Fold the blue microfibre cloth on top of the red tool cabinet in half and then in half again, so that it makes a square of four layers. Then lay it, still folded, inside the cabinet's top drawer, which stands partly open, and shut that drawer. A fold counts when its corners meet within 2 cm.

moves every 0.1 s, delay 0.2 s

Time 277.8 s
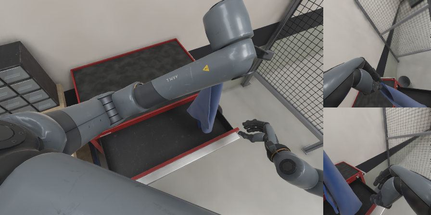C558 R580655319446568550565496576024t517526624i525567625m506567625r486568621e626562228 L547592348507599512456514411000t516461624i524449625m506452625r487452621e462602307

R488504499504506506500 L504500506501495500500
R487505500504507506500 L504500507500495500500
R488504500504506505500 L504499507500495500500e505494505
R490503499503505504500 L503500506500496500500e501492507
R491503499503504504500 L502500504500497500500e499492507
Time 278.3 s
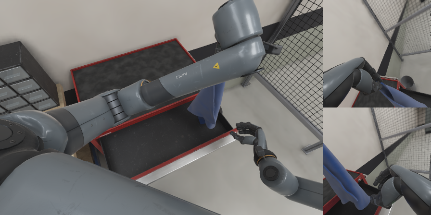C558 R573657319445557562574498567025t517526624i525567625m506567625r486568621e624571230 L550591352505599513465514407000t516461624i524449625m506452625r487452621e466600309

R492503500503504503500 L502500503500497500500e499493506
L501499502e500495504
R499500500
hold
hold
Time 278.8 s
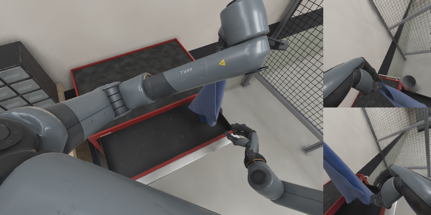C558 R569658319447550568579500561025t517526624i525567625m506567625r486568621e622577231 L551591354504599514470514406000t516461624i524449625m506452625r487452621e466597312

hold
hold
hold
hold
hold
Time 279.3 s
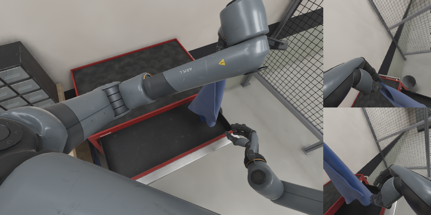C558 R569658319447551568579500562025t517526624i525567625m506567625r486568621e622577231 L551591354504599514470514406000t516461624i524449625m506452625r487452621e466597312

R499500500
R494501505500499501500
R490503509
R488504512500498500500
R487504512500498500500
R487503512500498500500
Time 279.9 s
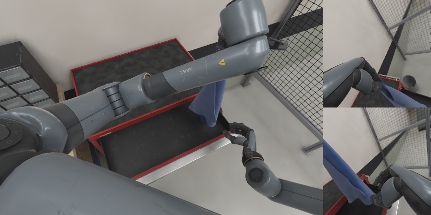C558 R567659321446550568578500562025t517526624i525567625m506567625r486568621e621578233 L551591354504599514470514406000t516461624i524449625m506452625r487452621e466597312

R487503512500498500500
R487503512
R487502511500499500500
R487502511
R487501511e493506513
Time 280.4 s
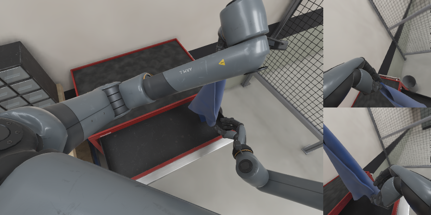C558 R560661328444550566576500565025t517526624i525567625m506567625r486568621e618583238 L551591354504599514470514406000t516461624i524449625m506452625r487452621e466597312

R489501510
R490501509
R494500505
hold
hold
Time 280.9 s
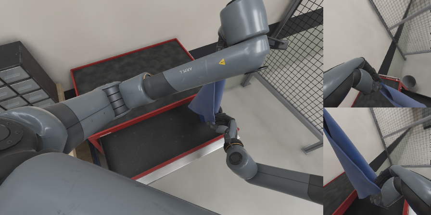C558 R553662334443550565576500566025t517526624i525567625m506567625r486568621e615586244 L551591354504599513470514406000t516461624i524449625m506452625r487452621e466597312

hold
hold
hold
hold
hold
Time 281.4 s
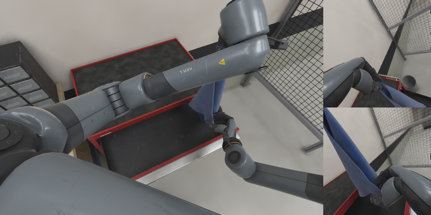C558 R553661334443550565576500565025t517526624i525567625m506567625r486568621e614586244 L551591354504599514470514406000t516461624i524449625m506452625r487452621e466597312

R498500499t500504500i500497500m500496500r500496500
R496500499t500505500i500495500m500495500r501494500
R494500501t500505500m500495500
R494500503t500505500i500495500m500495500r501494500
R494500504t500504500i500495500m500495500r501494500
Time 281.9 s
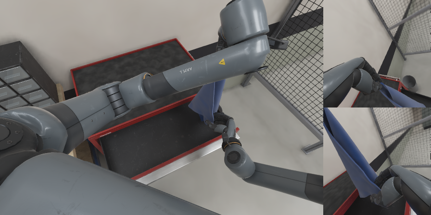C558 R552662334443550565576500565019t517529624i525565625m506564625r486565621e614586244 L551591354504599514470514406000t516461624i524449625m506452625r487452621e466597312

R495500504t500504500i500495500m500495500r501494500
Rt500505500i499495500m500494500r501494500
Rt500505500i499495500m500494500r501494500
R500500500t500505500i499494500m500494500r501494499
Rt500505500i499494500m500494500r501494499
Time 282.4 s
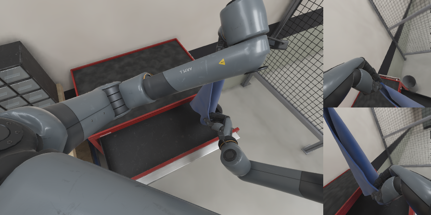C558 R550662335443550565576500565005t517535624i524557625m506557625r487556621e613587245 L551591354504599513470514406000t516461624i524449625m506452625r487452621e466597312

Rt500506500i499493499m500494500
Rm500495499
Rt502518494i499489496m500493496
Rt504532486i498481492m500489494
Rt506542478i498475488m500486492
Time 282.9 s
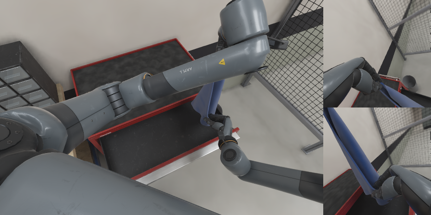C558 R550662336443550565576500565000t516537625i524552626m506551627r487548621e613587246 L551591354504599514470514406000t516461624i524449625m506452625r487452621e466597312

hold
hold
hold
hold
hold
